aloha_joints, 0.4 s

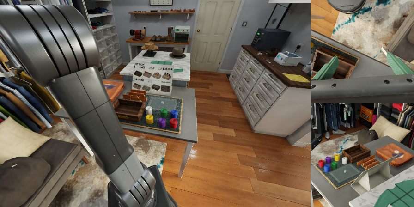R joints -31 20 80 -1 80 31, 473 159 345, 1 0 -100, 0 100 0, 110. Torso joints 472. Base. Camera -97 -49 725, 72 -25 -64, -33 -94 -1
[-0.545, 0.357, 1.389, -0.013, 1.400, 0.546, 1.00, 0.472, 0.000, 0.000, 0.000]

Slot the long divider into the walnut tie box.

[-0.518, 0.370, 1.380, -0.004, 1.399, 0.518, 1.00, 0.472, 0.064, 0.045, -0.215]
